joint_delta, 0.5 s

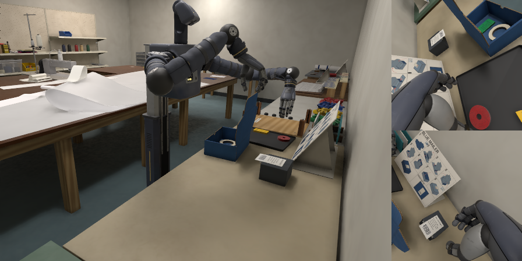R joints 80 52 -50 113 76 -89 29, 520 -201 1175, 0 0 -100, 91 42 0, 31, tips 15 24 124, 21 70 125, 4 70 126, -13 71 121, -28 72 109. L joints 64 50 -57 79 97 -85 -62, 563 289 982, 0 13 -99, -9 99 13, 92, tips 15 6 124, 21 -101 125, 4 -100 125, -13 -100 122, -28 -101 104. Torso joints 733. Base. Camera 828 -1177 1347, -46 82 -34, 86 50 3

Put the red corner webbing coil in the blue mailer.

R500501500501500500500501t500500500i500500500m500500500r500500500l500500500 L391453530341527602359499t500500500m500500500r500500500l500500500 B500500500
